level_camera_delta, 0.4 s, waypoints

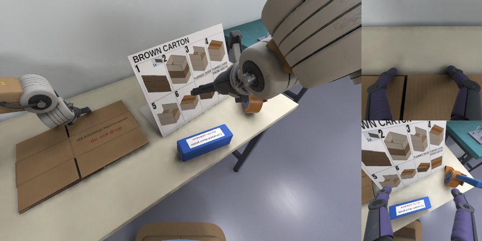R 110 271 335, -2 72 69, 99 -8 11, 126, tips 0 -74 146, 0 73 147. L -439 498 430, -41 73 55, 80 0 60, 110, tips 0 64 146, 0 -63 147. Base. Head 0 50. Camera 514, 0 77 64, 100 0 0

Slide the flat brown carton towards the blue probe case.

R500500500t500500500i500500500 L540500453494503496501t500500500i500500500 B500500499 E497500
